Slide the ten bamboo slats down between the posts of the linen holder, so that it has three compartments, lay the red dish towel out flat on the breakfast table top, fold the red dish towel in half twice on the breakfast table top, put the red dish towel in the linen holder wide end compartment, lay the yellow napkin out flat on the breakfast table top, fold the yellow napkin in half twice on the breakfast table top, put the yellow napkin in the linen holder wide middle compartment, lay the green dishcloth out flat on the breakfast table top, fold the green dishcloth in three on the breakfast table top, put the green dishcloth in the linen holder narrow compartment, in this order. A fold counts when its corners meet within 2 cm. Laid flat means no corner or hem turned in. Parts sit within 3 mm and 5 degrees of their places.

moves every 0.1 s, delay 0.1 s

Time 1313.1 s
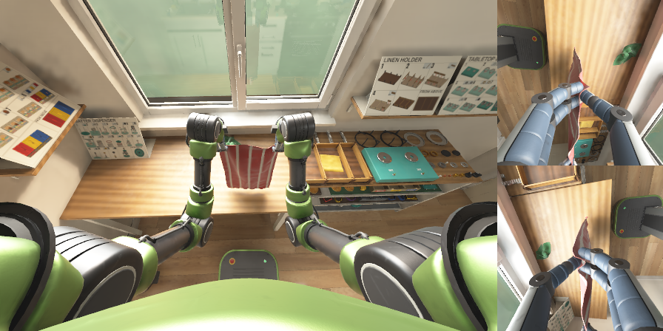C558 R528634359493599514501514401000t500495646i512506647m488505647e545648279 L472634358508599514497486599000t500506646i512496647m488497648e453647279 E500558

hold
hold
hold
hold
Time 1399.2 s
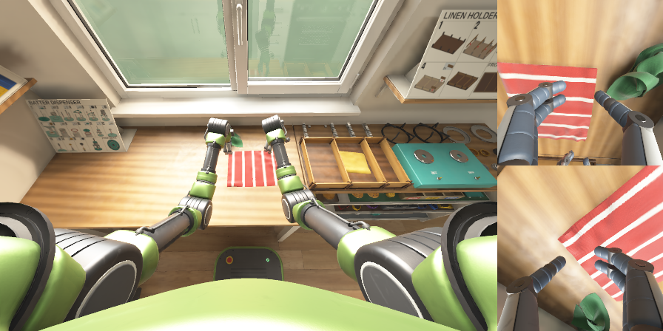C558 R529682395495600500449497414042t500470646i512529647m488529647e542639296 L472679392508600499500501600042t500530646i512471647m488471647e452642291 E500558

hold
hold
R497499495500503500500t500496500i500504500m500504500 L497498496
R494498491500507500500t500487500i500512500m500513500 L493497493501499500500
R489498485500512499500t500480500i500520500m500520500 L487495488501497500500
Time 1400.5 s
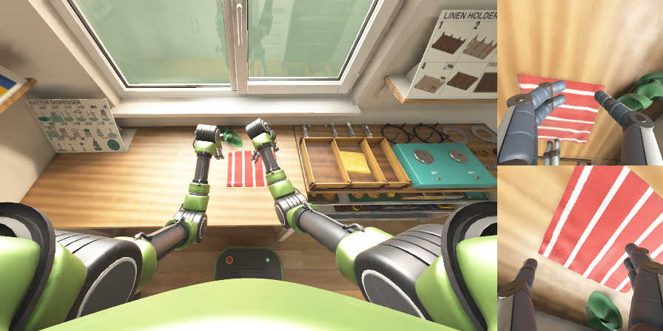C558 R520681383499600501420499441126t500425646i512573647m488574646e536640292 L460675381508600503489498599042t500530646i512471647m488471647e448647281 E500558

R488501485499520499500 L481494480500495500500
R486504485499519500500 L480493478501495500500
R486507485500519500500 L480492477501495500500
R486509485500519501500 L480491476501495500500
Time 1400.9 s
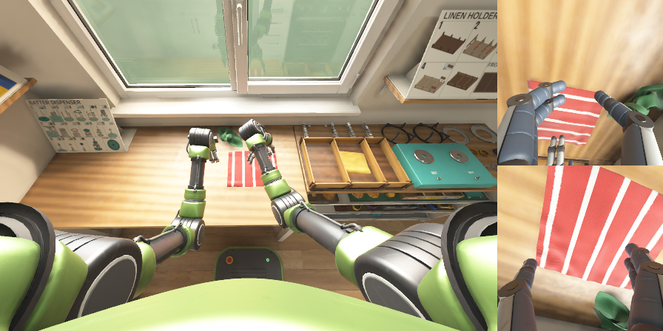C558 R516681379500600500409500459126t500425645i512574647m488574646e534639293 L454673375508600504484497599042t500530646i512471647m488471647e446649275 E500558

R487512486500519501500 L481491476500495500500
R489514487499519501500 L482491477501495500500
R491515489499519501500 L485492479501495500500
R494515492499518501500 L487493481501495500500
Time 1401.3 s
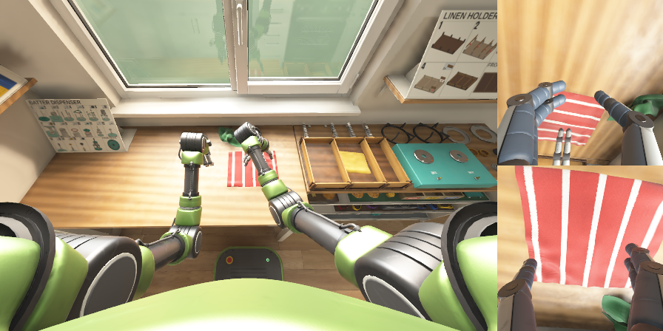C558 R511685375499600500402499479126t500425645i512574647m488574646e532638293 L448671368508599506478496598042t500530646i512471647m488471647e445651269 E500558

R497515495500516500500 L489493483500496500500
R499515497500511500500 L491494485500497500500
R499514499 L493495487500497500500
R500514500 L494496488
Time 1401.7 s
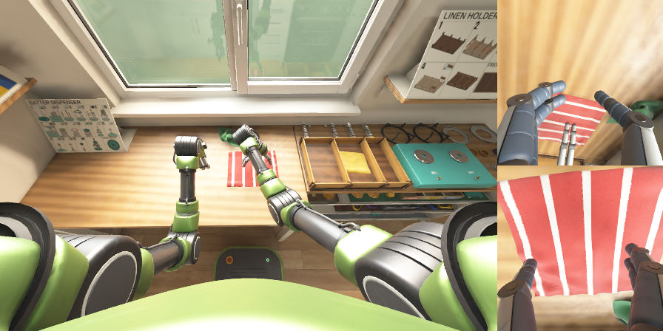C558 R510690373499600500400499496126t500425645i512574647m488574646e530637294 L444669363508599507474496596042t500530646i512471647m488471647e444652265 E500558

R500513500 L495496489501498500500
R501515499 L496497490
R501515499 L497498491501498500500
R501514498 L498498494
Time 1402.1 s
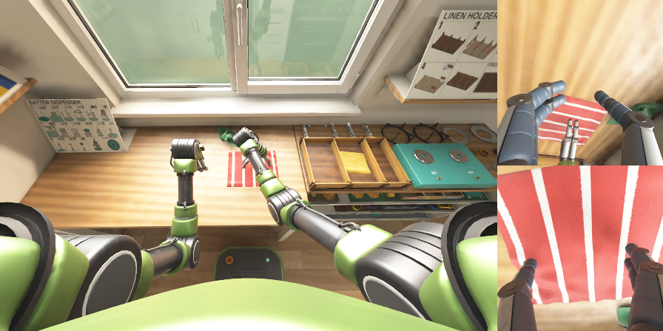C558 R510695374499600500400499496126t500425645i512574647m488574646e530637295 L443668359508599508472495596042t500530646i512471647m488471647e444653262 E500558

R501511499 L499498495
hold
hold
R501502499500500500500
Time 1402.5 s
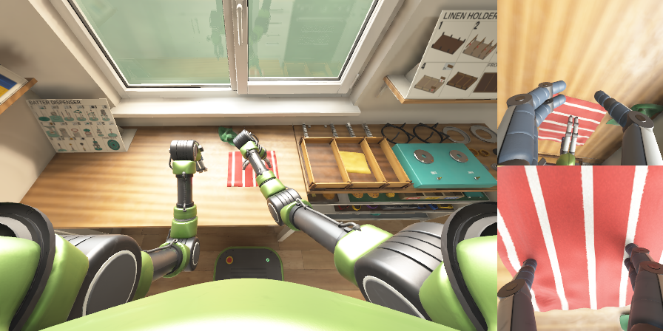C558 R510698374499600500400499497126t500425645i512574647m488574646e530637295 L442668358508599508471495595042t500530646i512471647m488471647e444653260 E500558

hold
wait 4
L502500500
hold
Rt500501501m500499501
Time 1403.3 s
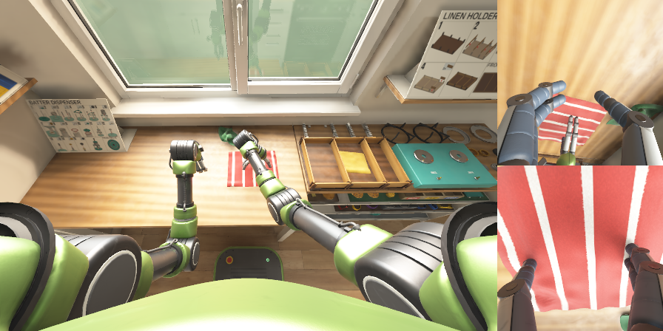C558 R510698374500600500400500497126t500425645i512574646m488574646e530636295 L442668358508599508471495595042t500530646i512471647m488471647e444653260 E500558

hold
hold
R501501497500498500500i500501500
R500501495500495500500m500499500
R500502492500491500500t500501500i500500501
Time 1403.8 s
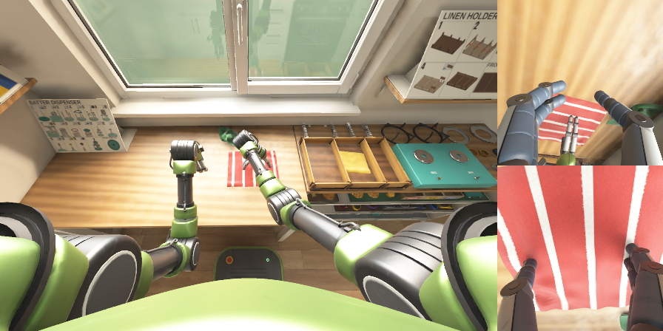C558 R510698374500600500400500496126t500425646i512574646m488574647e530636295 L442668358508599508471495595042t500530646i512471647m488471647e444653260 E500558

R499502489500488501500i500499500
R498502488500486501500
R498502487500486500500
R497501487500485500500
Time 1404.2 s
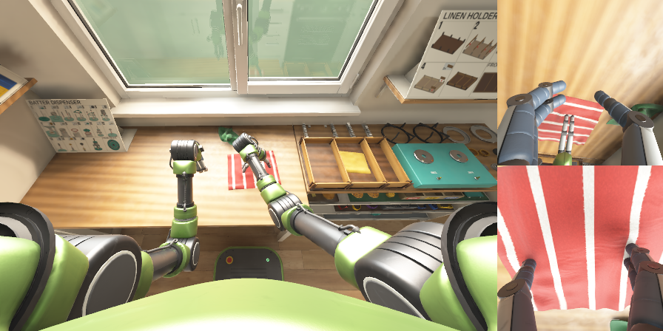C558 R509698371499600500401499484126t500424645i512574646m488574647e531639291 L442668358508599508471495595042t500530646i512471647m488471647e443653260 E500558

R497501487500485500500t500503501
R497501487499485500500
R497501487499485500500
R497501487500484500500
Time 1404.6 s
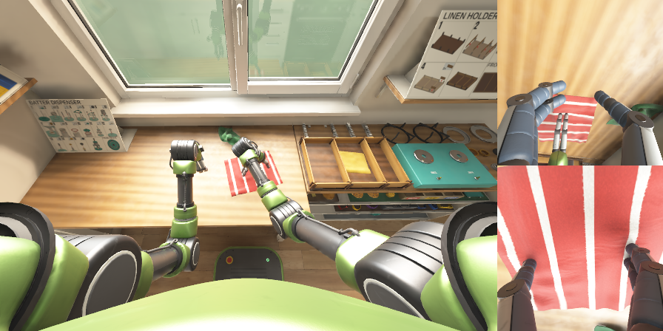C558 R508698368499600500405500469126t500425645i512574646m488574647e532642286 L442668358508599508471495595042t500530646i512471647m488471647e443653260 E500558

R496501487500484500500
R496501486500483500500
R496501486500483500500
R496501486500482500500t500502501
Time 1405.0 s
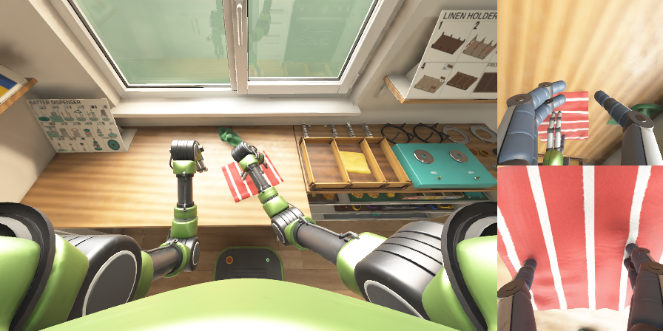C558 R507698364500600500412500453126t500425645i512574646m488574647e534645281 L442668358508599508471495595042t500530646i512471647m488471647e443653260 E500558

R496501486500482500500
R496501486500482500500
R496501486499482500500
R496501486499482500500
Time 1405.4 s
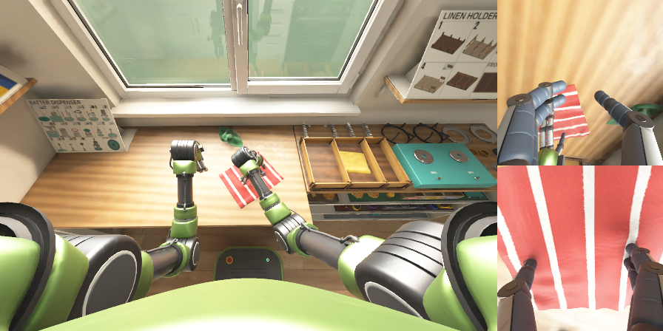C558 R506698361500600500421500439126t500425645i512574646m488574647e536648276 L442668358508599508471495595042t500530646i512471647m488471647e443653260 E500558

R496501486500482500500
R496501487500483500500t500502502m500501500
R496500487500483500500
R496501488500483500500t500503501
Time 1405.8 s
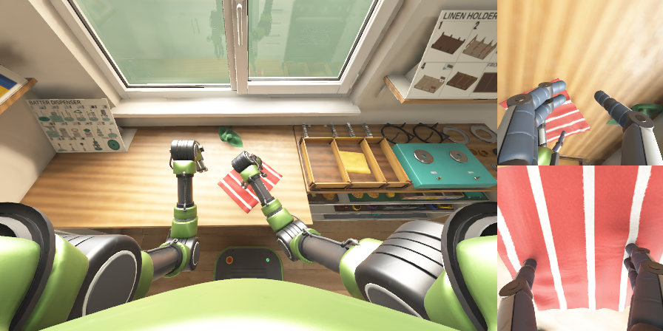C558 R504698357500600500435500424126t500424646i512574646m488574647e538650271 L442668359508599508471495595042t500530646i512471647m488471647e443653261 E500558

R496502488499483500500
R496502489499483501500
R496502489499483501500m500499500
R496502489500483501500
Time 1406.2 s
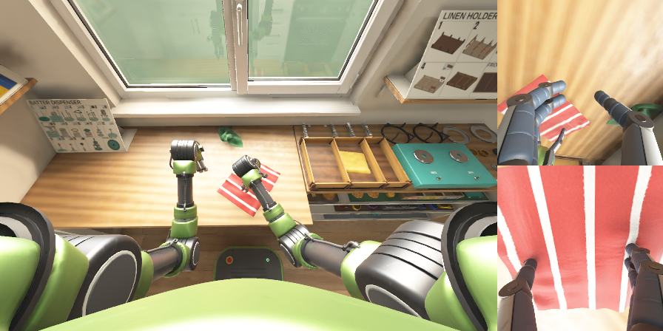C558 R503698354500600499450500414126t500425646i512574646m488575647e540651267 L442668359508599508471495595042t500530646i512471647m488471647e443653261 E500558

R496502489500482500500
R497502489500482500500
R498502489499483500500
R498502488499484500500
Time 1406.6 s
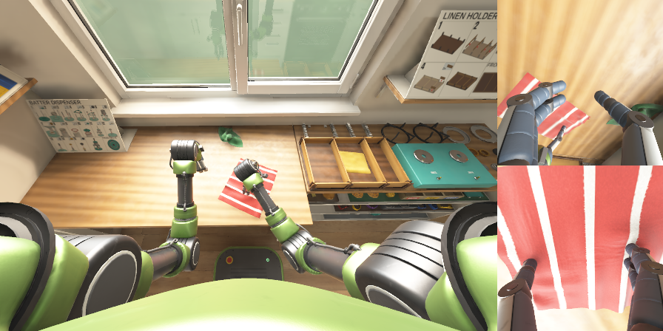C558 R502698351500600500467500406126t500425645i512574646m488574647e542652263 L442668359508599508471495595042t500530646i512471647m488471647e443653261 E500558

R497502487499486500500
R497502487500486500500
R498502486500487500500
R499502486500487500500i500500501
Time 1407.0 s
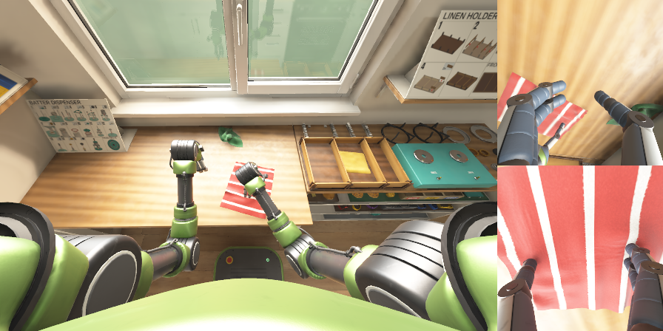C558 R501698347500600500481500402126t500425645i512574646m488574647e545653259 L442668359508599508471495595042t500530646i512471647m488471647e443653261 E500558

R500501485499487500500
R499502484499488500500
R499502484499489500500
R498502483
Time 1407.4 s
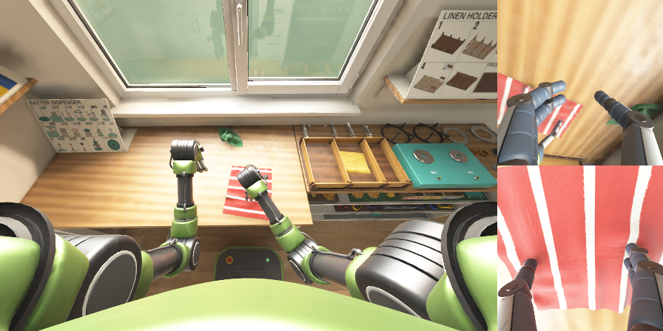C558 R500698343500600500495500400126t500425645i512574647m488574646e547654256 L442668359508599508471495595042t500530646i512471647m488471647e443653261 E500558

R499502483
R499502482
R500502482i500500499
R500503481
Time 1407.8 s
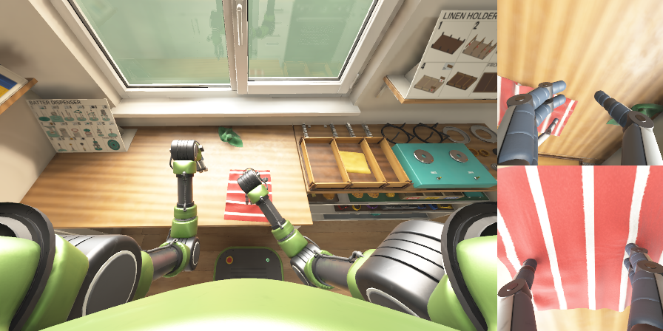C558 R500698339500600499499499400126t500425645i512574647m488574646e549654252 L442668359508599508471495595042t500530646i512471647m488471647e443653261 E500558

R501503480
R502502478
R502502477i500501500
R501502477
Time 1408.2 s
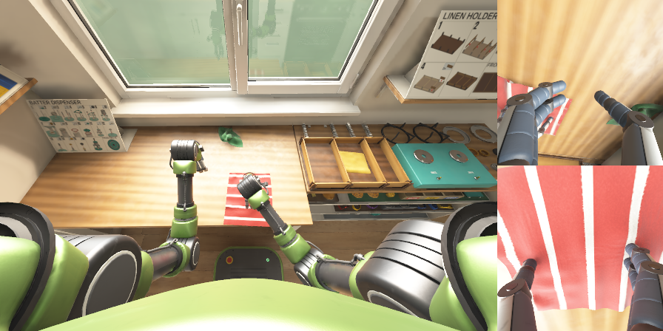C558 R500698333500600500499500400126t500425645i512574646m488574647e552654249 L442668359508599508471495595042t500530646i512471647m488471647e443653261 E500558

R501502478
R501502480
R501502483
hold
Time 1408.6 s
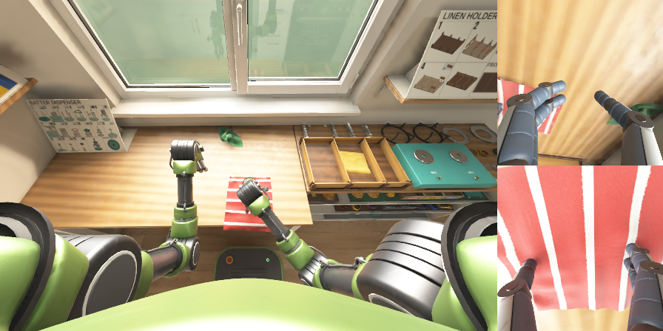C558 R500698327500600500499500400126t500425645i512574646m488574647e555654245 L442668359508599508471495595042t500530646i512471647m488471647e443653261 E500558

Rt500504502
hold
hold
hold
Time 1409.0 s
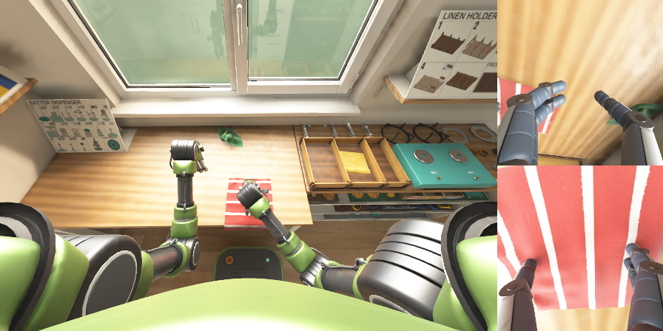C558 R500698326500600500499500400126t500424645i512574647m488574647e556654244 L442668359508599508471495595042t500530646i512471647m488471647e443653261 E500558

hold
hold
hold
Rm500501500
hold
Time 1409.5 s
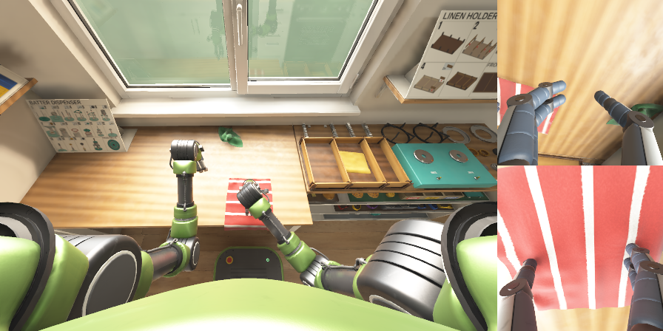C558 R500698326500600500499500400126t500425646i512574647m488574647e556654244 L442668359508599508471495595042t500530646i512471647m488471647e443653261 E500558

hold
Rt500504501
Rm500499500
hold
Ri500499500
R501502497
R501502494500499500500
R501501491
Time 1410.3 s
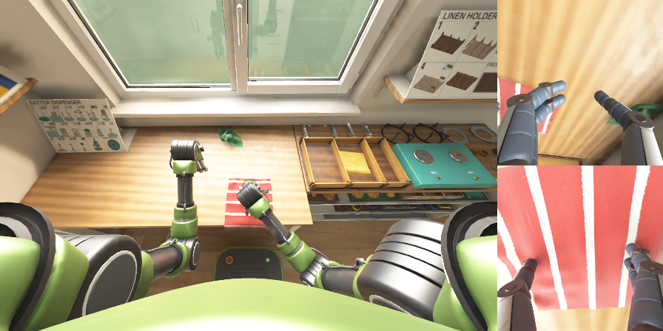C558 R500698325500600500499500400126t500425645i512574646m488574646e556654244 L442668359508599508471495595042t500530646i512471647m488471647e443653261 E500558

R501501489
R501501489499499500500m500500501
R501501489
R501502490
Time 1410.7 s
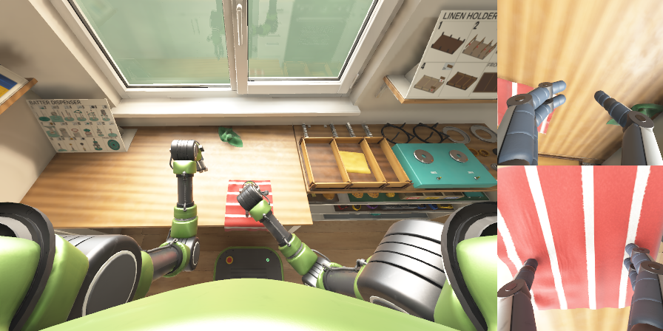C558 R500698323500600500500500400126t500426646i512574646m488574647e557654242 L442668359508599508471495595042t500530646i512471647m488471647e443653261 E500558

Rt500502501m500499500
R501502495
hold
Ri500501500
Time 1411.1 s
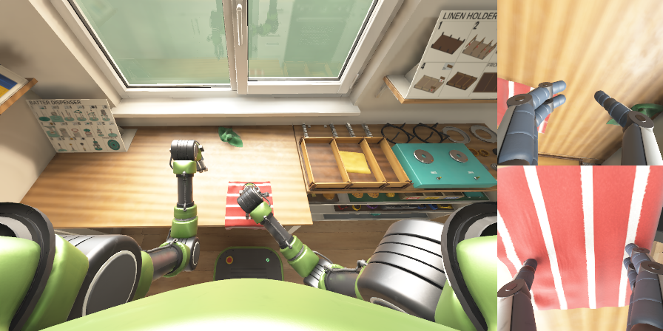C558 R500698321500600499501499400126t500425645i512573646m488574647e558654241 L442668359508599508471495595042t500530646i512471647m488471647e443653261 E500558

hold
hold
hold
hold
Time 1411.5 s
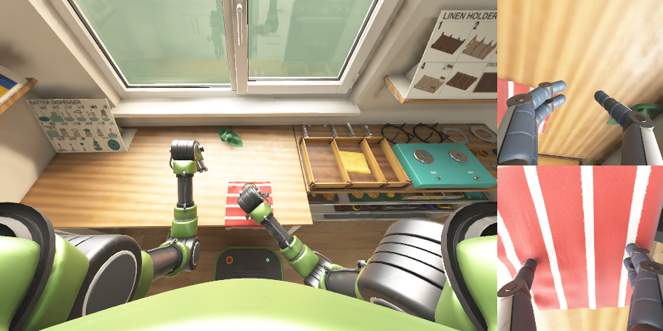C558 R500698321500600499501499400126t500425645i512574646m488574647e558654241 L442668359508599508471495595042t500530646i512471647m488471647e443653261 E500558

Rt500503502
hold
hold
Rm500500499
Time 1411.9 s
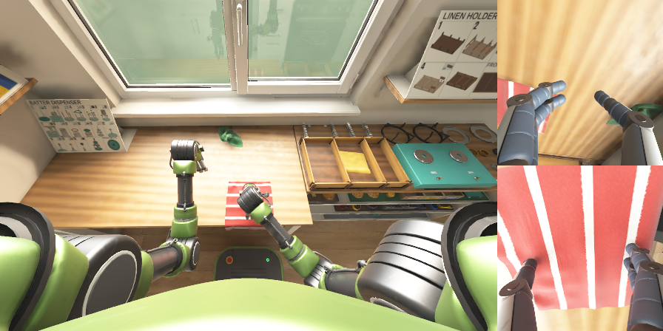C558 R500698321500600500501500400126t500425646i512574646m488574647e558654241 L442668359508599508471495595042t500530646i512471647m488471647e443653261 E500558

L501499499
R501500498 L503500498
R500498498m500501500 L506500496501501501500
R501495498 L510502492501502501500
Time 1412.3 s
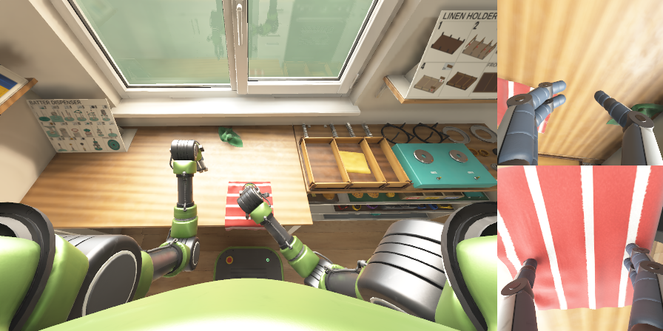C558 R500698321500600500501500400126t500425646i512574646m488574646e558654241 L443668359508599508471495595042t500530646i512471647m488471647e443653261 E500558

R500492498t500502501m500500501 L513503487501503501500
R500489499 L517505483501503500500
R501487499t500499499 L520507478502504500500
R505485498502500502500t500498498 L523510472503505499500
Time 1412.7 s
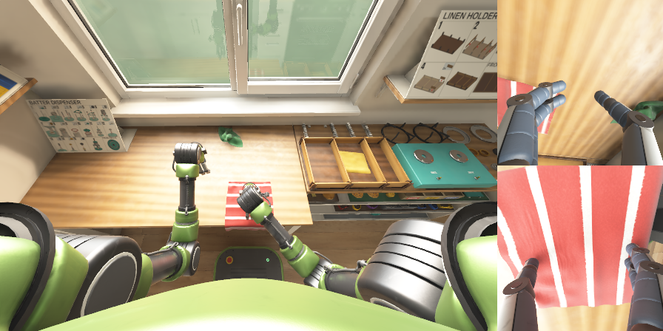C558 R500696320500600499501499400126t500427647i512574646m488575647e558654241 L446669356507599509473493596042t500530646i512471647m488471647e444654257 E500558

R511484496503501503500t500498499 L527511465504506499500
R521481494505501504500 L532514454504507499500
R529479492505502505500 L536516445504508499500
R537479491506502506500 L537519438504508499500
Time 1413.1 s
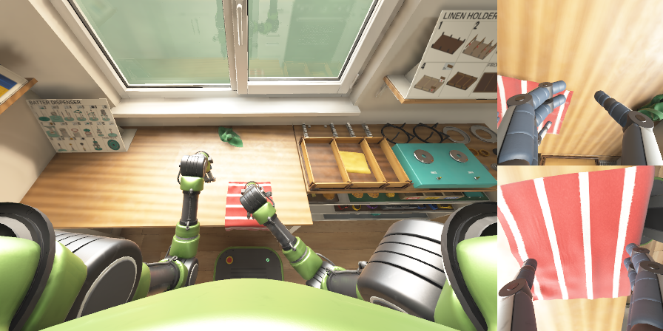C558 R502691320497600502500502400126t500425646i512574646m488574647e560654238 L454672346508599512479490597042t500530646i512471647m488471647e443654244 E500558

R538481490506502506500 L536521437504508498500
R536486490506502506500 L532519442504508498500
R531491491507502505500 L527517450505508498500
R525495490508502504500 L523514458505506498500
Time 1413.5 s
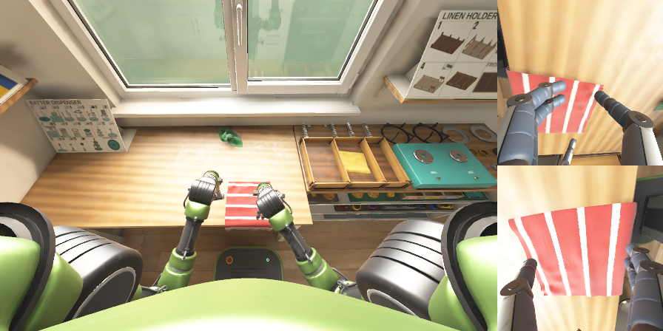C558 R513685318491599508498508400126t500425646i512574646m488574647e567652228 L466679328511598516487486598042t500530646i512471647m488471647e436652223 E500558

R520497489508501503500 L521512464505505498500
R515498487509501502500 L518510470505504498500
R511499487509501502500 L515508476505503499500
R507500487508501502500 L510506483504502499500
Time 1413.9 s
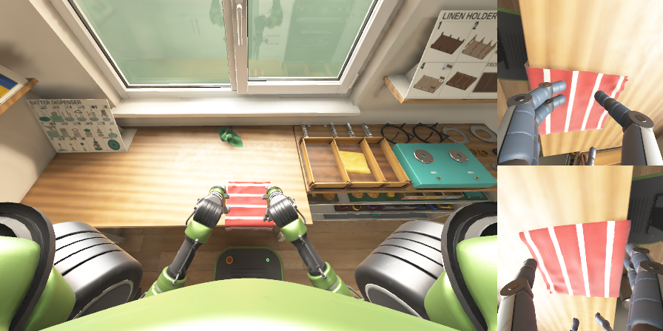C558 R521684315487598516496516401126t500425646i512574646m488574647e572648217 L473683315513597520493480598042t500530646i512471647m488471647e425647213 E500558

R505500490506501501500 L507504488503502499500
hold
R501499497
hold
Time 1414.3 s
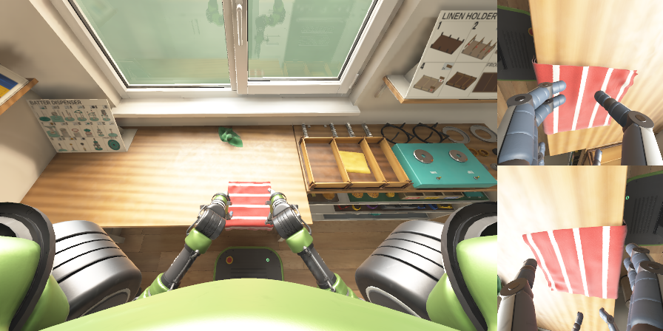C558 R522684312486596524494523403126t500425646i512574646m488574647e578644211 L475684311514596524495477597042t500530646i512471647m488471647e419644211 E500558

L500500500
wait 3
R500501500
R500501501 L499501500
hold
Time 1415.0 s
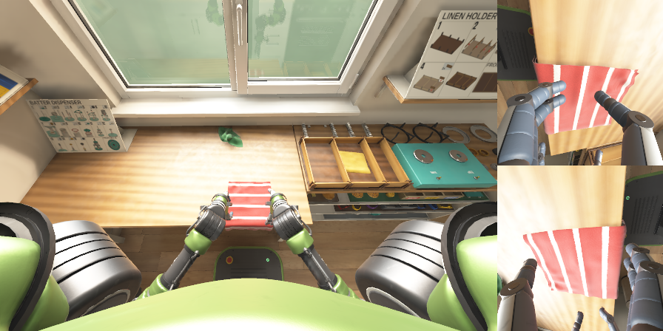C558 R523684311486596524494524403126t500425646i512574646m488574647e579644211 L476684311515596524495476597042t500530646i512471647m488471647e418644211 E500558

hold
L500500500
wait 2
R500499500 L500498500
R500494500e500494499 L500493500e500495501
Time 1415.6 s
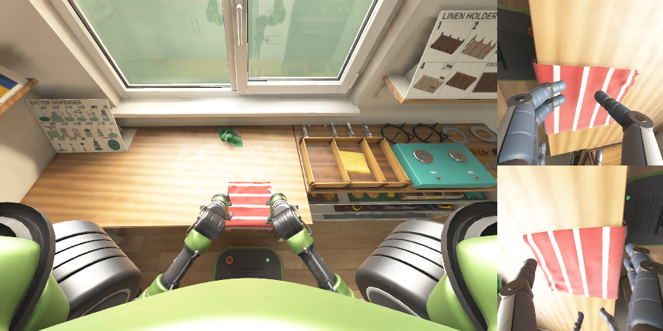C558 R523684312486596524494524403126t500425646i512574646m488574647e578644211 L475685311515596524495476597042t500530646i512471647m488471647e418644210 E500558

R500485500e500485499 L500484500e500486501
R500475500e500477500 L500475500e500477501
R500470500e500472500 L500470500e500473501
R500470499e500471500 L500471500e500471501
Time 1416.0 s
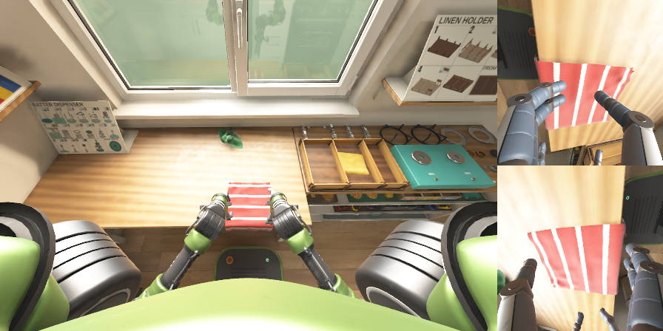C558 R523683312486596524494524403126t500425646i512574646m488574647e578645211 L475684311515596524495476597042t500530646i512471647m488471647e419645211 E500558

R500476499e500473499 L500476500e500473500
R500485499 L500485499
hold
hold
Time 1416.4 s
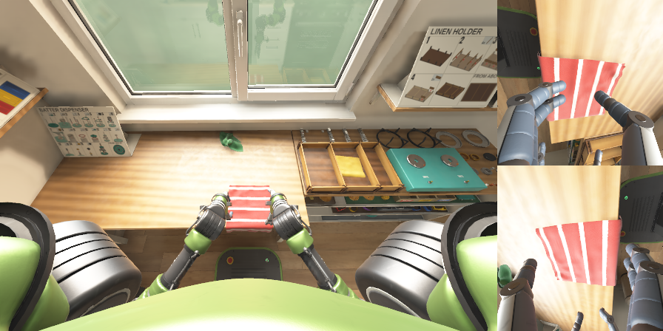C558 R523684312486596524494523403126t500425646i512574646m488574647e578644211 L475685311515596524495476597042t500530646i512471647m488471647e419645211 E500558

L500499500
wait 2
B496500500
B484500500
B468501500
